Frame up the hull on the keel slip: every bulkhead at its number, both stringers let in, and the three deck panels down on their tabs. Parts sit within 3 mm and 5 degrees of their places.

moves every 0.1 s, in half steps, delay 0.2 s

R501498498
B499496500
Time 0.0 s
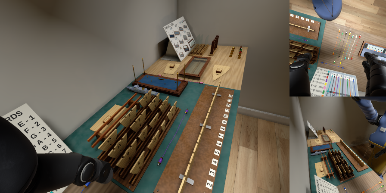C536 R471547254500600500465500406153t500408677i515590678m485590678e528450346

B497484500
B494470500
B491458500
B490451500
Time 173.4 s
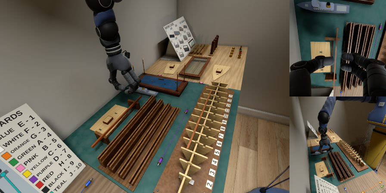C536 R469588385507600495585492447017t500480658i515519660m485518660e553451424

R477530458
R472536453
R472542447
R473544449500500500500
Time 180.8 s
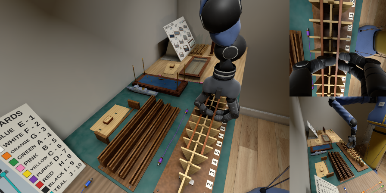C536 R555604349500600499585499447008t500483659i515513660m485513660e573468443

hold
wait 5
R501500496
hold
hold
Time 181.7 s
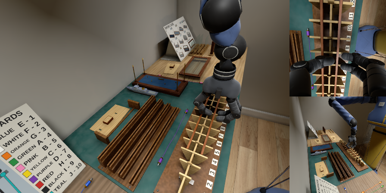C536 R555604349500600499585499447017t500480659i515519660m485519660e573468443

R501498498502500501500
hold
R501498498500500500500t500506500i500496500m500496500
Ri500495500m500495500
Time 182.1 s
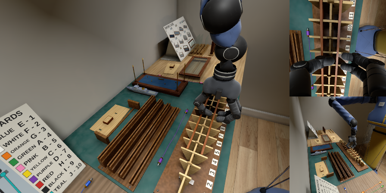C536 R555604349500600500585500447017t500480659i515519660m485519660e572469443

Rt500506500i500495500
Rt500504500i500495500m500495500
Rt500503500i500495500m500495500
Rt500503500i500495500m500495500
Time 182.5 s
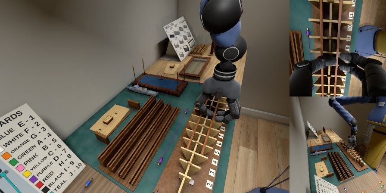C536 R555604349500600500585500447006t500486659i515514660m485514660e572469443

Rt500504500i500495500m500495500
Rt500500499i500499500m500499500
R501496498t500502498i500498499m500498499
R501492498t500503497i500497498m500497498
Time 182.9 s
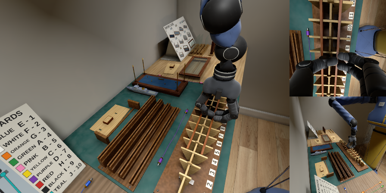C536 R555604349500600500585500447000t500490659i515508660m485508660e572469443

R501488498t500505498i500496498m500496498
R501484498499500502500
R501484498497500503500
R501488498i500498499
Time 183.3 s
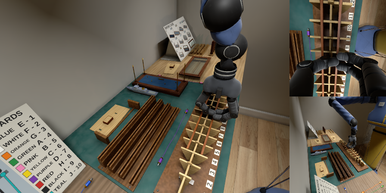C536 R555602349500600499585500447000t500492657i515506659m485506659e573467444

Rt500502499
Rm500498499
hold
R501494498
R501478498t500495501i500505501m500505501e501480504
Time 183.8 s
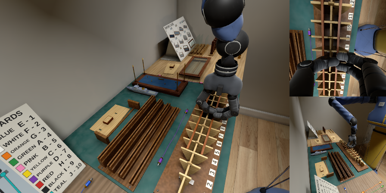C536 R555601349499600498585500447000t500493657i515506659m485506659e574467445

R498458499500502500500t500482503i500513501m500513501
R482446500500510500500t500477503i500527501m500527501
R460446506502520500500t500477501
R430464516502530500500i500517500m500517500
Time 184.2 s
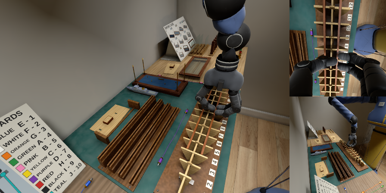C536 R554596349499600498584500446008t500483659i515513660m485513659e574463445

R400486521500538500500m500507500e492482494
R385500527500542498500
R377500529502542500500
R377498529502542500500
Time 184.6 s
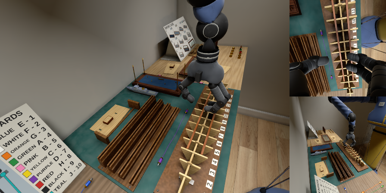C536 R537590353499600499569500427047t500465659i515534660m485534660e572457445

R379496528502544501500e476502477
R379496528500544502500e473500474
R379498528500544502500
R377498529502544501500
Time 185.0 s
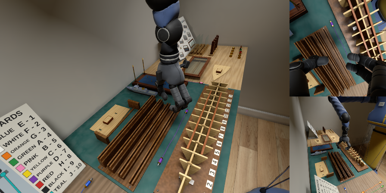C536 R511590359500600499542499409048t500464659i515535660m485534660e568457440

R377498529502544501500
R377498527502544501500e461516450
R377498529502544501500e454514439
R377498529502542501500e455518435
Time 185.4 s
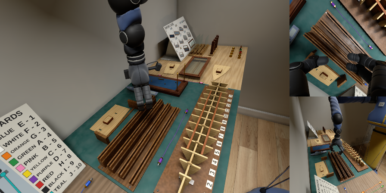C536 R485590366501600499511499401048t500464659i515535660m485534660e560459432

R381500528503542503500e453524429
R387504526503542503500e451528419
R393510527502540501500e450530405
R411530522502536501500
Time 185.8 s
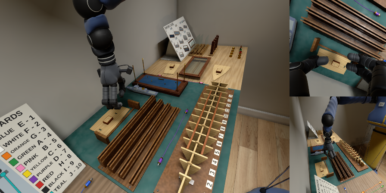C536 R456591373501600499475500403048t500464659i515535660m485534660e547464414

R430548516503532503500
R457560509503524503500
R478562503503518503500
R494556500
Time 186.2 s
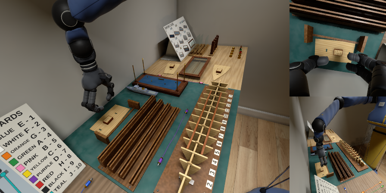C536 R440600377502600499453500412048t500464659i515535660m485534660e539473395

R501548498
R503536497
R505528495500500502500
R503514495
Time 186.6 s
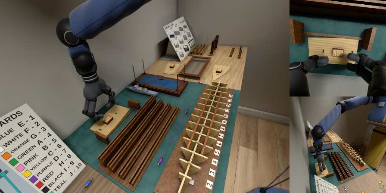C536 R439610377501600500449500414048t500464659i515535660m485534660e539480389

hold
hold
hold
hold
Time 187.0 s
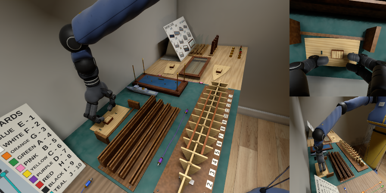C536 R439613377500600500449500414048t500464659i515535660m485534660e539483387

R504496499
R506496499
hold
hold
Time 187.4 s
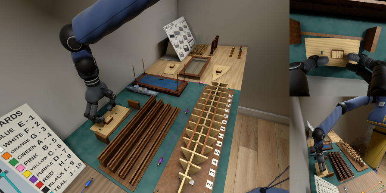C536 R439613377500600500449500414048t500464659i515535660m485534660e539483388

hold
R503512497e492524477
R503530497
R505542497
R501536498
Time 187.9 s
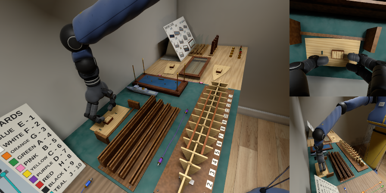C536 R439614377500600500449500414048t500464659i515535660m485534660e539483388

R505532497
R505520497
R506510499
hold
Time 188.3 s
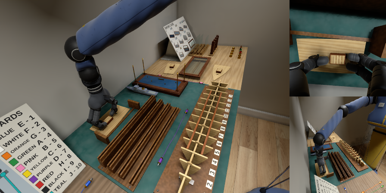C536 R439623377500600499450500414048t500464659i515535660m485534660e538490382

hold
Rt500504499i500496500m500496500
Rt500504500i500495500m500495500
R504494499
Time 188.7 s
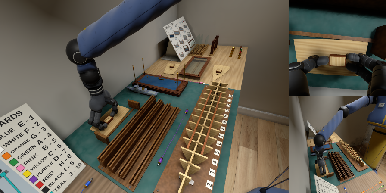C536 R439624377500600500450500414048t500464659i515534660m485534660e539491381

R504482499t500501500i500495500m500500501
R504466499t500503499i500499500m500499500
R505448497t500507497i500497498m500496498
R507430496t500510496i500495497m500493497
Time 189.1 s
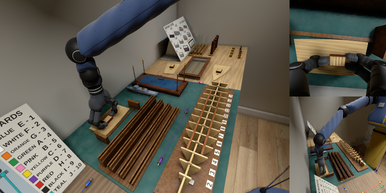C536 R439622377500600500449500414042t500467659i515530660m485531660e539490382

R505410497t500510496i500493497m500492497
R507400496
R521396493t500509497e505438546
R545402489
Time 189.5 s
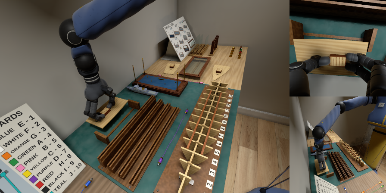C536 R440607377499600500449500414039t500469658i515530659m485530660e540481393

R576436481
R605474474
R618496470e551504580
R620498470500502498500e549504570
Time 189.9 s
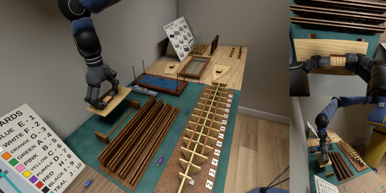C536 R451591374499600501449500414039t500469658i515530659m485530660e546469410

R622500469e549508564
R624498469e543496555
R624500469e539482550
R622498469e535486543
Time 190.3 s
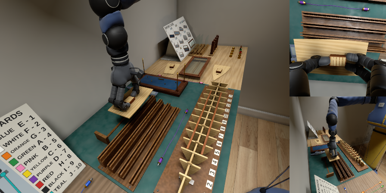C536 R476591369499600501449500414039t500469658i515530659m485530660e557469427

R626500468499502496500e539502542
R626500468e541512539
R626500468e540510537
R624498469e528482530
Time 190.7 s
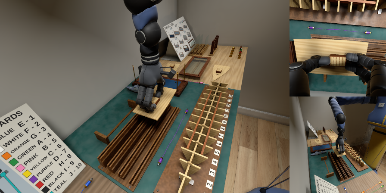C536 R502591363499600501448500415039t500469658i515530659m485530660e566466438

R620498470499502496500e520474524
R613498472e522492521
R602500472e524510521
R593502475e518508516
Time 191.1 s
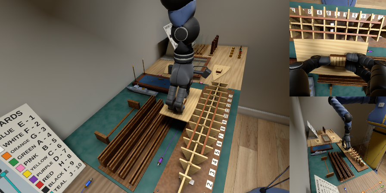C536 R528591357499600501447500415039t500469658i515530659m485530660e573464444

R580508480500500498500
R564514484
R542526487
R523536492
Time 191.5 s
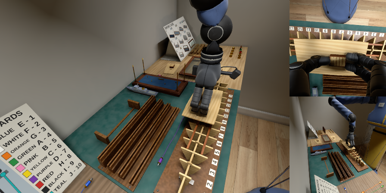C536 R548593353500600500447500415039t500469658i515530659m485530660e577467447

R509536496
R503526497
R503512497
R501502498
